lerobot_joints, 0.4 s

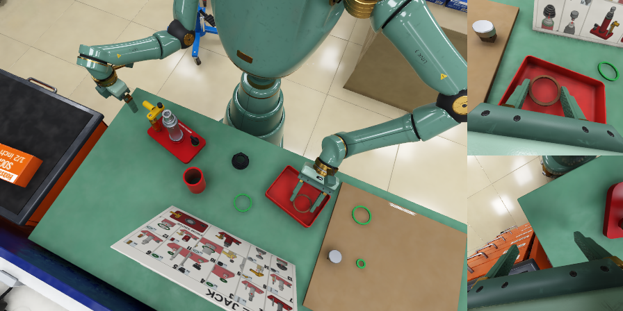R joints 27 -5 17 88 112 142 107, 460 -304 50, 0 0 -100, 0 100 0, 110. L joints 60 74 -117 111 -10 -51 -47, 390 406 21, 74 7 -67, 9 -100 0, 59. Torso joints 458. Base. Camera 660 321 853, -30 -21 -93, -58 81 1
{"right_j1.pos": 27.2, "right_j2.pos": -4.9, "right_j3.pos": 17.1, "right_j4.pos": 87.9, "right_j5.pos": 112.5, "right_j6.pos": 142.0, "right_j7.pos": 106.6, "right_grip.pos": 100, "left_j1.pos": 59.6, "left_j2.pos": 73.7, "left_j3.pos": -117.2, "left_j4.pos": 110.8, "left_j5.pos": -10.3, "left_j6.pos": -51.3, "left_j7.pos": -46.9, "left_grip.pos": 54, "t1.pos": 458.2, "forward.pos": 0.0, "left.pos": 0.0, "turn_left.pos": 0.0}

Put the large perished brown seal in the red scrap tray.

{"right_j1.pos": 27.2, "right_j2.pos": -4.9, "right_j3.pos": 17.1, "right_j4.pos": 87.9, "right_j5.pos": 112.5, "right_j6.pos": 142.0, "right_j7.pos": 106.6, "right_grip.pos": 100, "left_j1.pos": 59.4, "left_j2.pos": 73.5, "left_j3.pos": -117.1, "left_j4.pos": 110.4, "left_j5.pos": -10.6, "left_j6.pos": -51.2, "left_j7.pos": -46.6, "left_grip.pos": 66, "t1.pos": 458.2, "forward.pos": 0.0, "left.pos": 0.0, "turn_left.pos": 0.0}
